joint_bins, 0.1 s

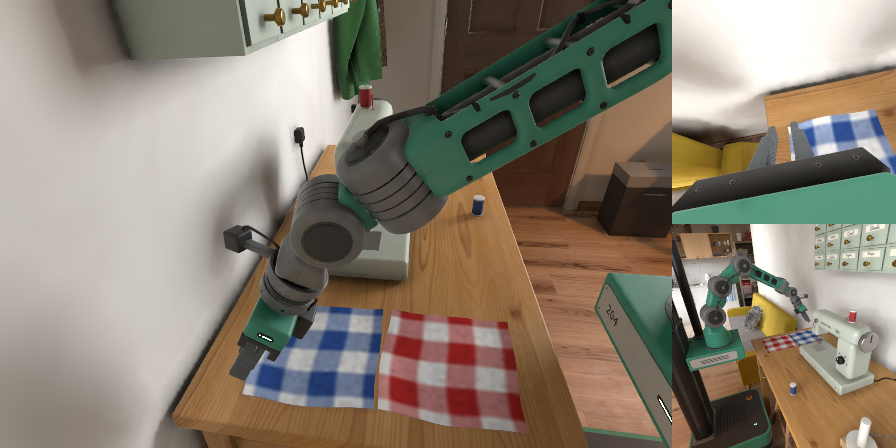R joints -14 26 17 83 7 24 8, 701 124 87, 51 2 -86, 3 -100 0, 24. Torso joints 431. Camera 487 441 511, 19 -83 -52, -98 -19 -6

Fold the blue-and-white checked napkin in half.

128 129 128 127 128 128 128 55 128
